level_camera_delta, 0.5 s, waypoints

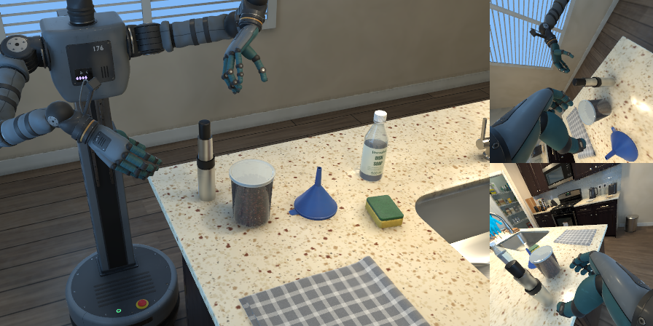R -227 674 1082, 66 62 42, 54 0 -84, 72, tips 15 3 124, 21 90 125, 4 91 126, -12 91 121, -27 91 108. L 16 552 1237, 39 82 -42, 84 -14 53, 70, tips 15 -4 124, 21 -89 125, 4 -90 125, -13 -90 121, -27 -88 109. Camera 859, 0 54 84, 100 -1 0

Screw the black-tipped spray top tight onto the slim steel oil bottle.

done
